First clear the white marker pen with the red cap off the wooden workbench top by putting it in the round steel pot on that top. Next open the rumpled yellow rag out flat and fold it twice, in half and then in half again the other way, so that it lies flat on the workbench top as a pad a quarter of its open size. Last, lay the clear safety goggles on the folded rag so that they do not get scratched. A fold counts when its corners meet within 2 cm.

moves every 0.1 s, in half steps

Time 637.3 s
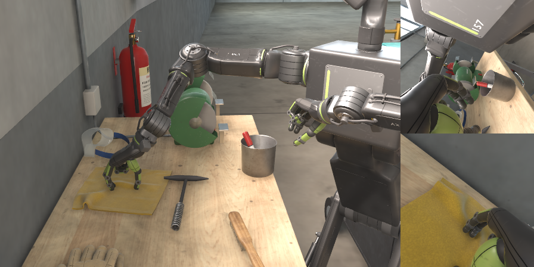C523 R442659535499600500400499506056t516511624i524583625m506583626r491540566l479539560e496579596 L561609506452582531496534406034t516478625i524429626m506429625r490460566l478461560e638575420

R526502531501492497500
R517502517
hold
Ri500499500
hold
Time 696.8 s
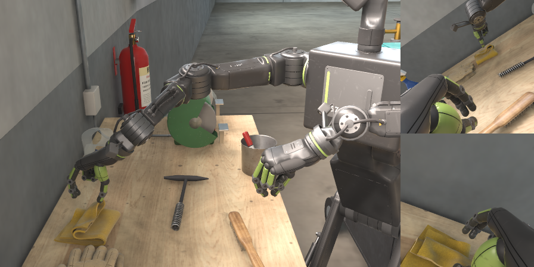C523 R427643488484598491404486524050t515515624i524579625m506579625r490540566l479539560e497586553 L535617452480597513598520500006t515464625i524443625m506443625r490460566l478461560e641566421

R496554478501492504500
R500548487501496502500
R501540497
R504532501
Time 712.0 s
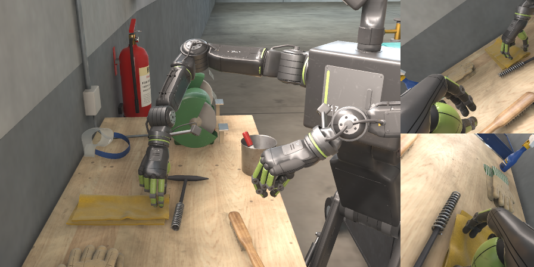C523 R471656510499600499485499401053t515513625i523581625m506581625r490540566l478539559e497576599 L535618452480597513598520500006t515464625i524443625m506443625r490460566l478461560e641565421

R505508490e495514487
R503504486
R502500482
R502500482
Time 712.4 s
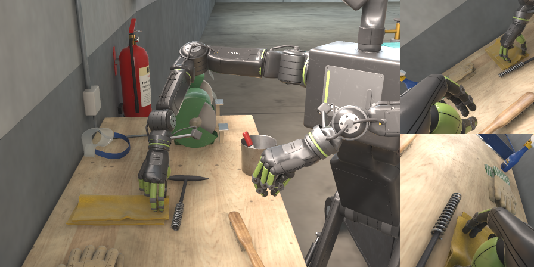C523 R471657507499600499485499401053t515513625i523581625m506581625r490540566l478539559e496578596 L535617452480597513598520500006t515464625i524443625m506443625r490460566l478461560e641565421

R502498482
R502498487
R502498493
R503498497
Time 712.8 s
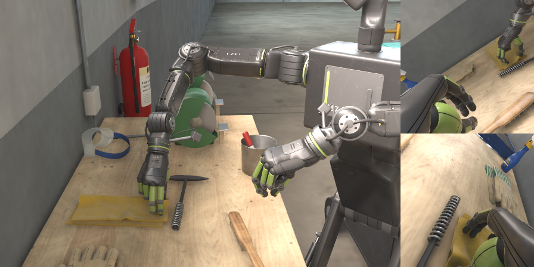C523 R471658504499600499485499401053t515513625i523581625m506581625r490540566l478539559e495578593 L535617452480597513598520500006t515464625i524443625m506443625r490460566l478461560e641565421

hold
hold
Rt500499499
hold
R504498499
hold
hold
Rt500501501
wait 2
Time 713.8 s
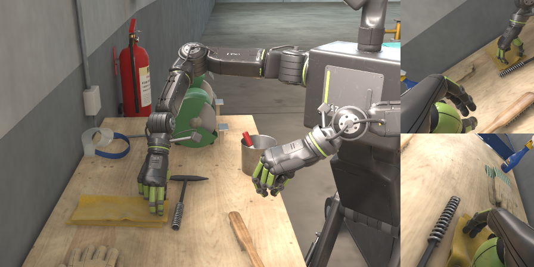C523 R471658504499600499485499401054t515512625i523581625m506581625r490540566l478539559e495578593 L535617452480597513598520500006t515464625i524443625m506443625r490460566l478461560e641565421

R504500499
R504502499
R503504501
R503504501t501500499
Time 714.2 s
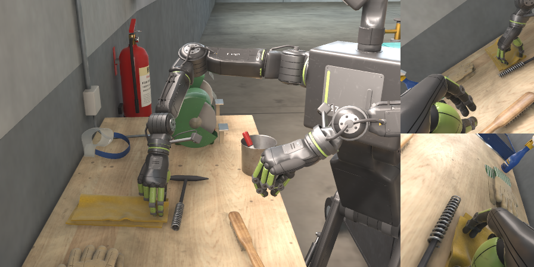C523 R471658503499600499485499401054t515512625i523581625m506581625r490540566l478539559e495578593 L535617452480597513598520500006t515464625i524443625m506443625r490460566l478461560e641565421

R503504501
hold
R504502499t501498500i501504500m500503500
R503504497m500504500
R502504495t501495500i501507499m500507500
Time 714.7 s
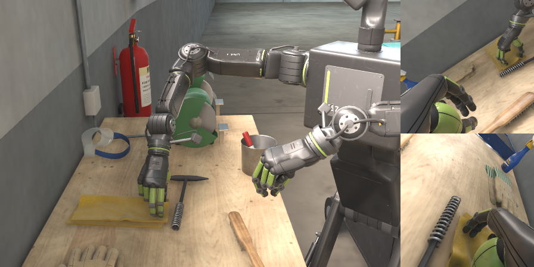C523 R471659503499600499485499401057t515510624i524582625m506583625r490540566l478539559e495578592 L535617452480597513598520500006t515464625i524443625m506443625r490460566l478461560e641565421

R502502495t501495500i500507499m500507500
R502504495t501493500i500509499m500509500
R501504496t501494500i500508500
R501502497t501494501
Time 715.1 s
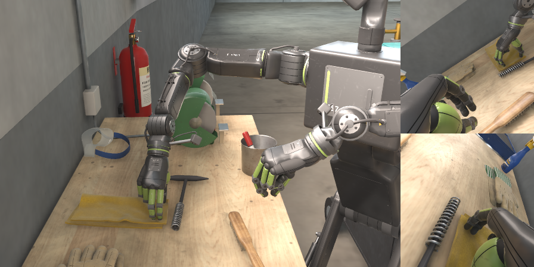C523 R470659502499600499485499401070t515505624i524590625m507590625r490540566l478539559e495579591 L535617452480597513598520500006t515464625i524443625m506443625r490460566l478461560e641565421

Rm499504501
Ri500501501m499502501
Rt500499500i500500501
R503504503t500506500i500495501m500497500r500500499
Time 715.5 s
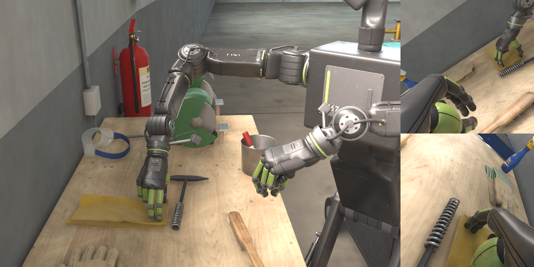C523 R470658501499600499485499401073t516504625i524592626m506592626r490540566l478539559e495579590 L535617452480597513598520500006t515464625i524443625m506443625r490460566l478461560e641565421

Rt500511500i500492500m500494499r500500497l501500497
R503502501508500499500t500513500i499492500m500493499
R503498497520500497500t500512500i499493500m500494500r500500497
R502496495524500496500t500508499i500494500m500495500r500500497l501501498
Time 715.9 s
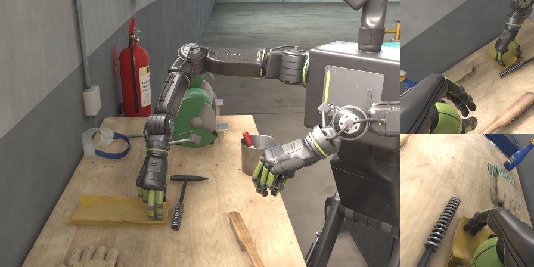C523 R471658501500600505485505401056t515515625i523586626m506585625r490540563l479539557e494577588 L535617452480597513598520500006t515464625i524443625m506443625r490460566l478461560e641565421

R501494497522500496500t500503499i500494500m500496500l501501498
R503480501516500498500m500496500r500500497l500500498
R501462504t500501500i500495500m500496500r500501498l500500498
R494448502501508502500t500506499i500494499m500494499l500501499
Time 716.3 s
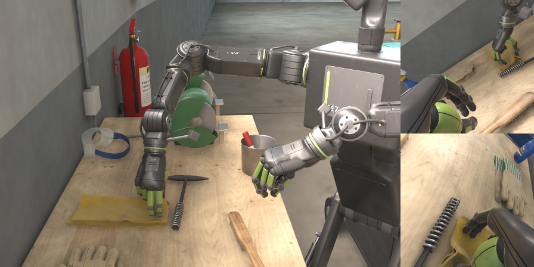C523 R470654501502599516485516402047t515518624i523580626m506580625r490540560l479540554e494574584 L535618452480597513598520500006t515464625i524443625m506443625r490460566l478461560e641565421

R484446502499518503500t500510499i500492499m500493499r500501498l500501499
R465456502497536503500t500499501i500499500m500500501r499500500l500500501
R460474502497538503500t500496501i500501500m500500501r500499507l500498506
Rt500501500i500498500m500499500r500499507
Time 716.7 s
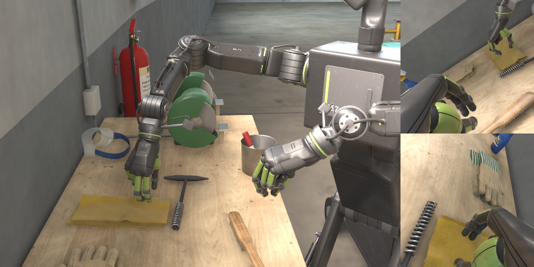C523 R465646501503599514467514407038t515523624i523575625m506576625r490541559l479540554e494570585 L535617452480597513598520500006t515464625i524443625m506443625r490460566l478461560e641565421

R497498499t500499500i500498500m500497500
Rt500504499i500499500m500499500
Rt500498500i501500500m501498500
R501496502500502500500
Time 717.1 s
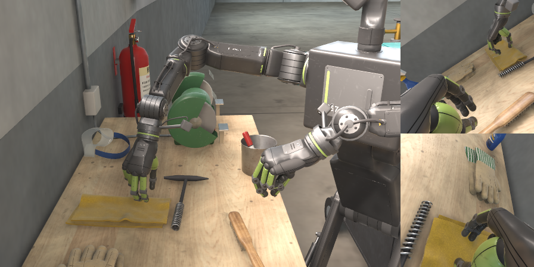C523 R463646501503599514463514408037t515522624i524574625m506574625r490540566l479539559e494570585 L535617452480597513598520500006t515464625i524443625m506443625r490460566l478461560e641565421

R486496503498514501500i500499500m500499500
R467498503497532503500
R446498504496550506500e498508488
R430496506496562506500
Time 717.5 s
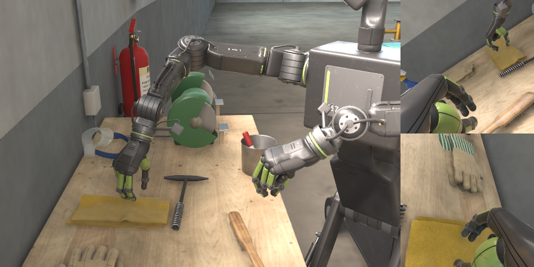C523 R454646502504599511439511422037t515521624i524573625m506573625r490540566l479539559e494571584 L535617452480597513598520500006t515464625i524443625m506443625r490460566l478461560e641565421

R422498509494568506500
R422496509495570508500
R422496509495570508500
R422496507495572508500e499520443
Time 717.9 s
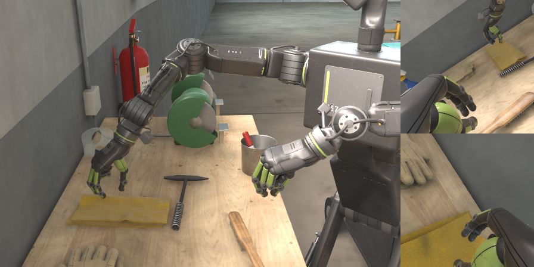C523 R436646504504600505408505462037t515521624i523573625m506573625r490540566l479539559e494572576 L535617452480597513598520500006t515464625i524443625m506443625r490460566l478461560e641565421

R424498508495570508500e500526434
R430498506495566508500e505522426
R444496505496552506500
R463494505498536505500
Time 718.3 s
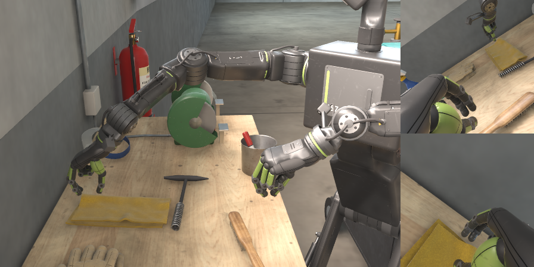C523 R422646505501600500400501505037t515521624i523573625m506573625r490540566l479539559e494576563 L535617452480597513598520500006t515464625i524443625m506443625r490460566l478461560e641565421

R482496504499520503500
hold
hold
hold
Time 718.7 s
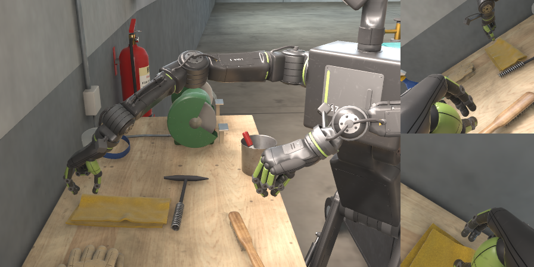C523 R421646505500600500401500510037t515521624i523573625m506573625r490540566l479539559e495578560 L535617452480597513598520500006t515464625i524443625m506443625r490460566l478461560e641565421

hold
hold
R504506499
R505524496
R505538496500502500500
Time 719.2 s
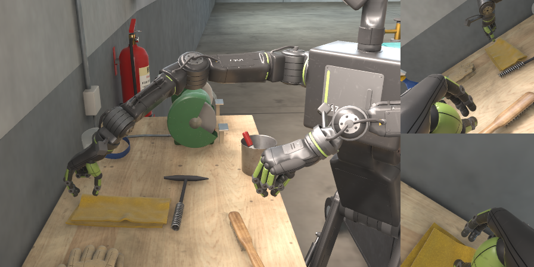C523 R421648505500600500401500510037t515521624i523573625m506573625r490540566l479539559e495579559 L535617452480597513598520500006t515464625i524443625m506443625r490460566l478461560e641565421

R506544498
R506540498501502502500
R504532501
R504522501
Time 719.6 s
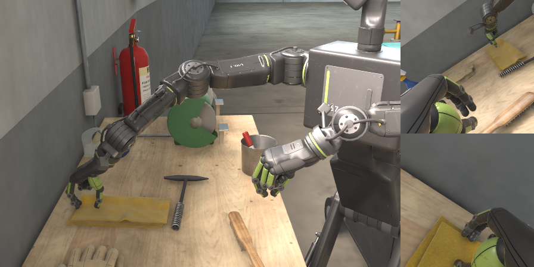C523 R421658504500600501401500512037t515521624i523573625m506573625r490540566l479539559e496585556 L535617452480597513598520500006t515464625i524443625m506443625r490460566l478461560e641565421

R504512501
R504506501
R504504501
Rt500504500i500496500m500496500
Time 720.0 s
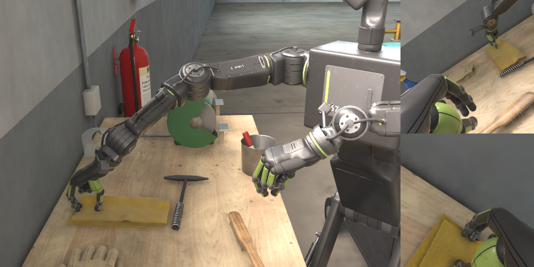C523 R421659504500600500401500512037t515521624i523573625m506573625r490540566l479539559e496586555 L536617452480597513598521500006t515464625i524443625m506443625r490460566l478461560e641565421

hold
hold
R503504503t500504500i500496500m500496500
Ri500496500m500496500
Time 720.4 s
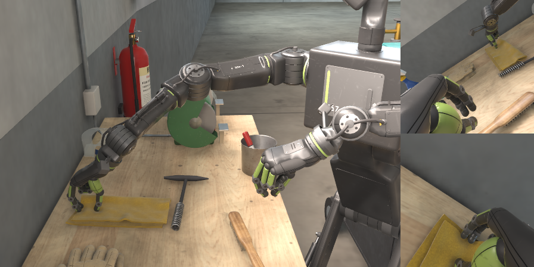C523 R421659504500600500401500512031t515523624i523569625m506569625r490540566l479539559e496586555 L536617452480597513598520500006t515464625i524443625m506443625r490460566l478461560e641565421

Rt500504500i500496500
R503504503t500504500i500496500m500496500
Rt500505500i500496500m500496500
Ri500496500
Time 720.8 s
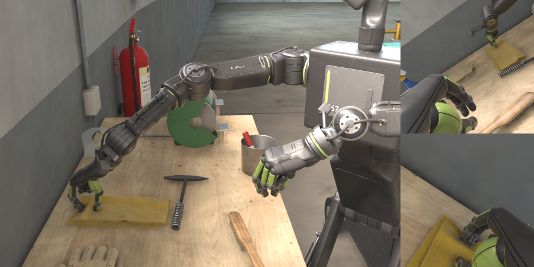C523 R421659504500600500401500512024t514526624i523564625m506565625r490540566l479539559e496586555 L536617452480597513598520500006t515464625i524443625m506443625r490460566l478461560e641565421

Rt501505500i500495500m500496501
Rt501505500i500495500m500496501
Rt500506500i500495500m500496500
Rt500506500i500495500m500495500
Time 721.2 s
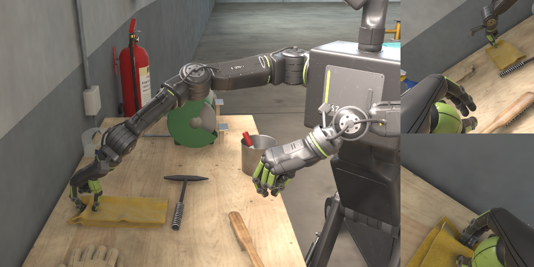C523 R421659504500600500401500512016t515529625i524559625m506560625r490540566l479539559e496586555 L536617452480597513598520500006t515464625i524443625m506443625r490460566l478461560e641565421

R503504503t500507500i500495500m500495500
Rt500508499i500494500m500495500
Rt500509499i500494500m500494500
R503504503t501504499i500493500m500494500
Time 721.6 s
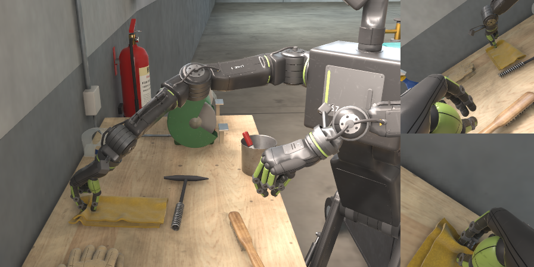C523 R421659504500600500401500512008t514532625i524554626m506556626r490540566l479539559e496586555 L536617452480597513598520500006t515464625i524443625m506443625r490460566l478461560e641565421

Ri500493498m500494499
Ri500493498m500493499
R505504502t500507499i499497499m500497499
Rt501513497i498496499m500496498
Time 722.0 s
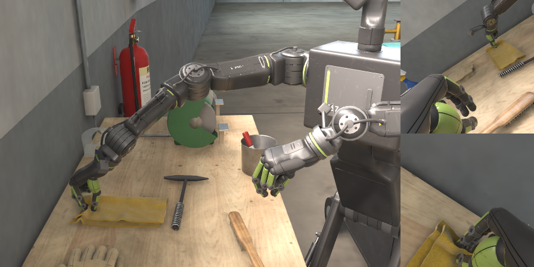C523 R421659504500600500401499512005t515530626i525549625m507552626r490540566l479539559e496586555 L535617452480597513598520500006t515464625i524443625m506443625r490460566l478461560e641565421

Rt501518495i497494497m499494496r500500498l501501498
Rt502521494i497492497m499492496r500500497
Rl501500497
Rr500500497l501500497
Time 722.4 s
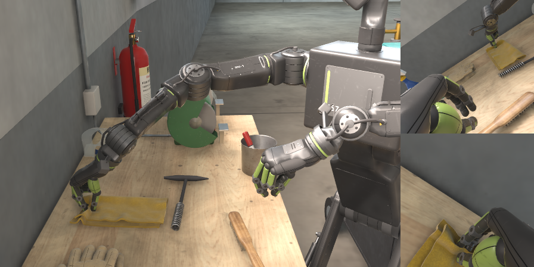C523 R421659504500600500401500512004t514532626i524550626m506552626r490540563l479539557e496586555 L536617452480597513598520500006t515464625i524443625m506443625r490460566l478461560e641565421

Rr500500497
Ri498491497r500500497l500500498
Rr500500497l500500498
Rl500500498
Rr500501498l500501498
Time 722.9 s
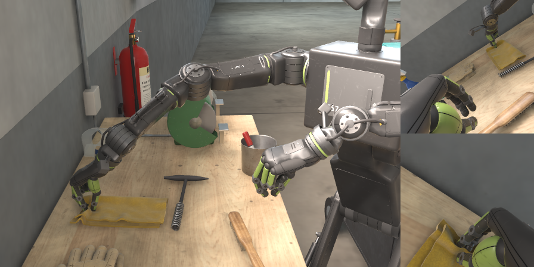C523 R421659504500600500401500512003t514532626i524550626m507552626r491540559l479539553e496586555 L536617452480597513598520500006t515464625i524443625m506443625r490460566l478461560e641565421

R512490504l500501498
R520474503r499501498
R530460502r499501499l500501499
R539452501
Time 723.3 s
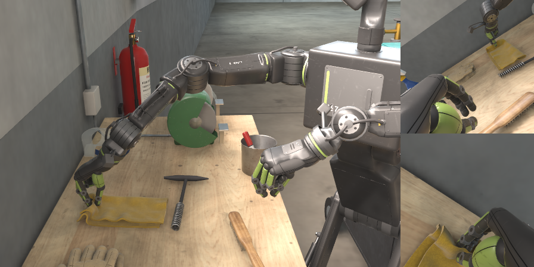C523 R425653504500600500401499512003t514533626i524550626m507552626r490541557l479541552e495581559 L535618452480597513598520500006t515464625i524443625m506443625r490460566l478461560e641565421

R549452499r500502499l500501499
R556456497499500498500
R562466495
R564476494499498498500e500474519
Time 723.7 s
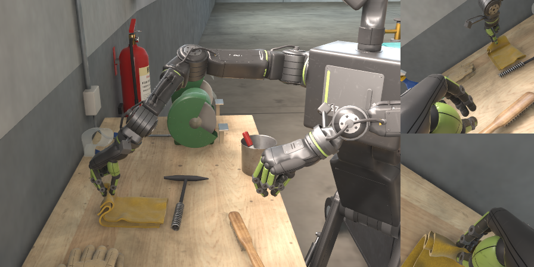C523 R437645503500600500401500511003t514533626i524550626m507552626r490543556l478541551e494574566 L535617452480597513598520500006t515464625i524443625m506443625r490460566l478461560e641565421

R556484495
R544490497500498500500
R527494499
hold
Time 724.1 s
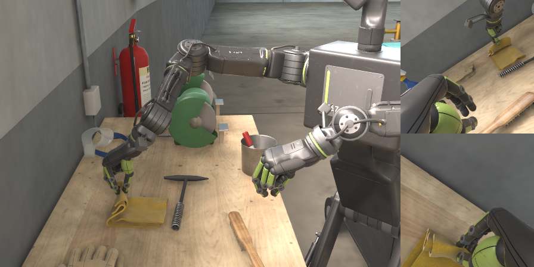C523 R444644502499600500401499510003t514533626i524550626m507552626r490543556l478541551e494571569 L535617452480597513598520500006t515464625i524443625m506443625r490460566l478461560e641565421

R503496501501500497500
hold
hold
hold
hold
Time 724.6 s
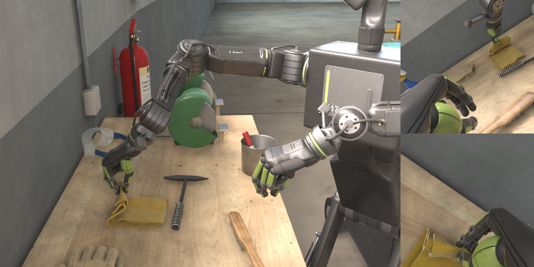C523 R444644502501600500401501510003t514533626i524550626m507552626r490543556l478541551e494571569 L535617452480597513598520500006t515464625i524443625m506443625r490460566l478461560e641565421

R521504499
R542510498
R553514500
R555514499
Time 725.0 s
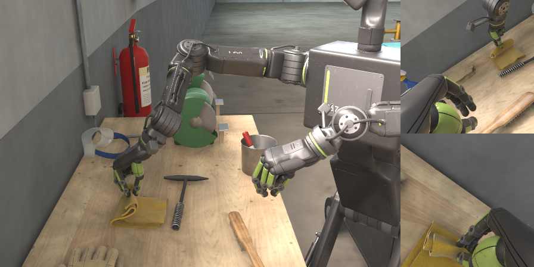C523 R452646502500600500401500510003t514533626i524550626m507552626r490543556l478541551e494571570 L535617452480597513598520500006t515464625i524443625m506443625r490460566l478461560e641565421

R549518499
R540522498e501500491
R532522499e500504489
R527518499e500508494
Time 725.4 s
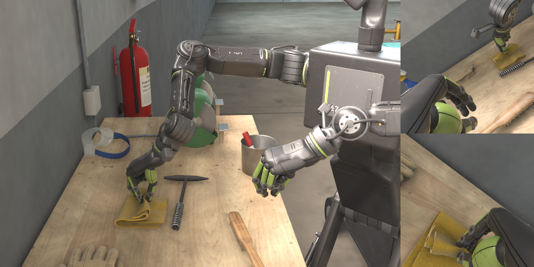C523 R460651501500600500401500510003t514533626i524550626m507552626r490543556l478541551e494572569 L535617452480597513598520500006t515464625i524443625m506443625r490460566l478461560e641565421

R517512500e500508494
hold
hold
hold
hold
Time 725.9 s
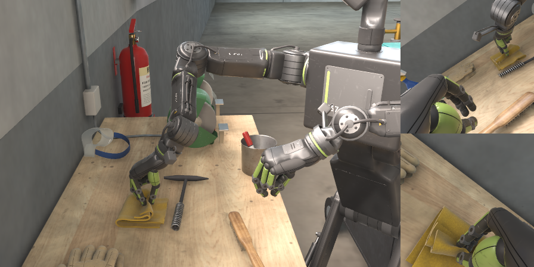C523 R461652501500600500401500510003t514533626i524550626m507552626r490543556l478541551e494573569 L535617452480597513598520500006t515464625i524443625m506443625r490460566l478461560e641565421

R485488499
R467476497
R456470497498502501500
R458470496
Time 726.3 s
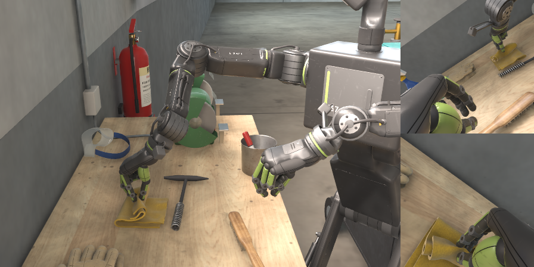C523 R454648501500600500401500511003t514533626i524550626m507552626r490543556l478541551e494572569 L535617452480597513598520500006t515464625i524443625m506443625r490460566l478461560e641565421

R478482497
R501498496
R518512496
R529520498
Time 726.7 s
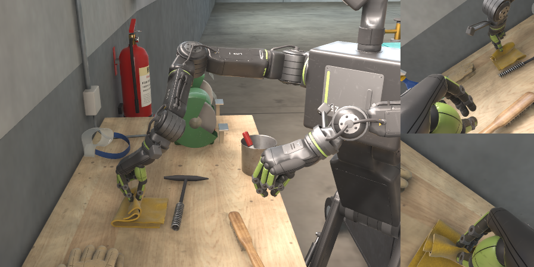C523 R454649500500600500401500511003t514533626i524550626m507552626r490543556l478541551e494572568 L535617452480597513598520500006t515464625i524443625m506443625r490460566l478461560e641565421

R530522500
R523518500
R513510500
R506502500
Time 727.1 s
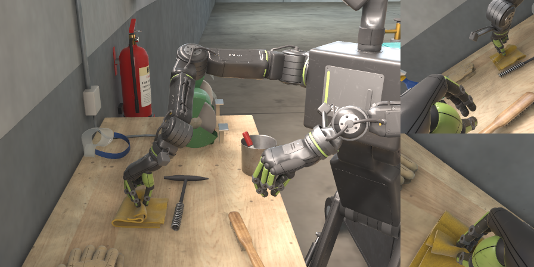C523 R458652499500600500401500511003t514533626i524550626m507552626r490543556l478541551e494574567 L535617452480597513598520500006t515464625i524443625m506443625r490460566l478461560e641565421

hold
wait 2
R504498501t502518494i498493497m499494496r500500501l500500501e501496491
R507498502t501511497i499499499m500499498r500499504
R511496500t501503498i500508500m500507499r500497506l501498504
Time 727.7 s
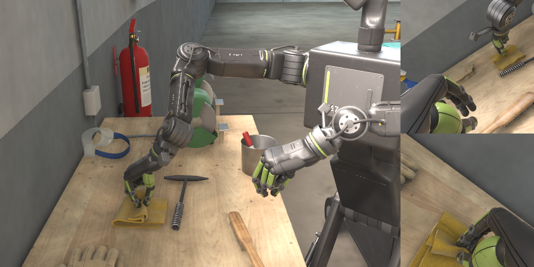C523 R458653499500600500401500511004t514533625i525551626m506553626r490542557l478541551e494573567 L535617452480597513598520500006t515464625i524443625m506443625r490460566l478461560e641565421

R511496500t501502499r500499505l501498507
R513496500t501496499i499512499m499510500
R513498500i498510499r500500502
R511496500t500492500i498511499m500509500r500500502l500500502
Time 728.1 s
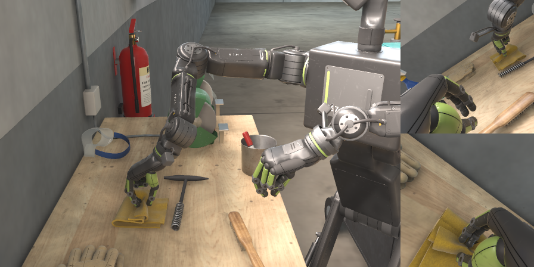C523 R460652499500600500401500511017t515531624i524563625m506563625r490541563l479539558e494573567 L535617452480597513598520500006t515464625i524443625m506443625r490460566l478461560e641565421

R511494500i500505500m500505500r500500502
R511490502500502500500t500495500i501504501m500505500r500500502
R511486502t500494500i501504501m500505500r500500502
R509472501t500494500i500505500m500505500
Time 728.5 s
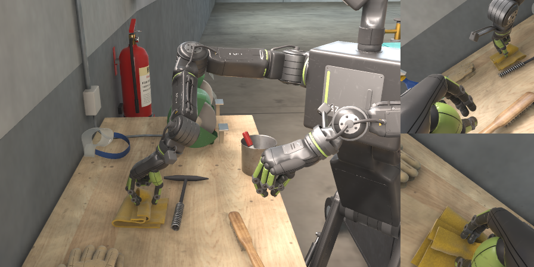C523 R462651499500600500401500512030t515525624i524570626m506570625r490541565l479539559e494572567 L535617452480597513598520500006t515464625i524443625m506443625r490460566l478461560e641565421

R504458501
R503456501
R503462501
R503476501
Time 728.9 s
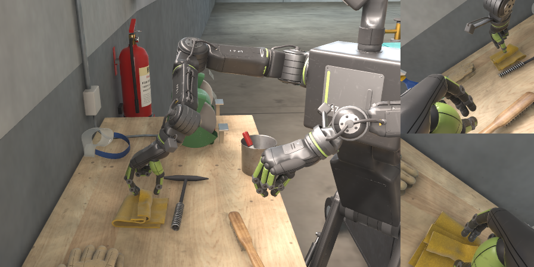C523 R463643499500600500401500512038t515520624i524574625m506573625r490541566l479539559e494569569 L535617452480597513598520500006t515464625i524443625m506443625r490460566l478461560e641565421

hold
hold
hold
hold
hold
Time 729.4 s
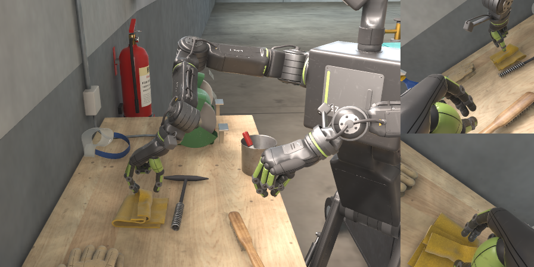C523 R462642499500600500401500512038t515520624i524574625m506573625r490541566l479539559e494569569 L535617452480597513598520500006t515464625i524443625m506443625r490460566l478461560e641565421

R491490516500498487500t500489500i500511500m500511500e500492513
R479484531497498475500
R472486540498498471500
R473496537497498469500
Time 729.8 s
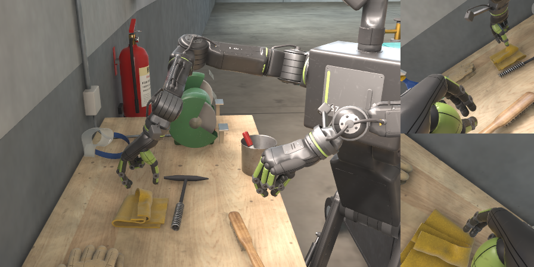C523 R459640505518598499402518510059t515510624i524584625m506584625r490541566l479539559e494568575 L535617452480597513598520500006t515464625i524443625m506443625r490460566l478461560e641565421

R477510532496498472500
R482518526497498475500
R487524522499498479500
R489520517498498484500
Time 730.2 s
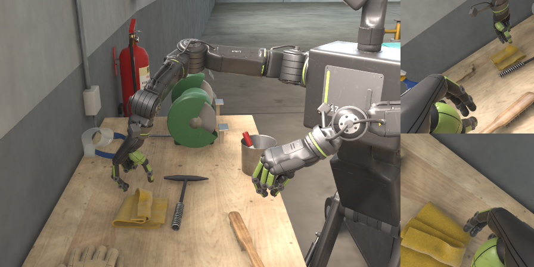C523 R455644510535593497407536508060t515509624i524584625m506584625r490541566l479539559e494572578 L535617452480597513598520500006t515464625i524443625m506443625r490460566l478461560e641565421

R496512512
R501500504499500498500
hold
hold
R510508509
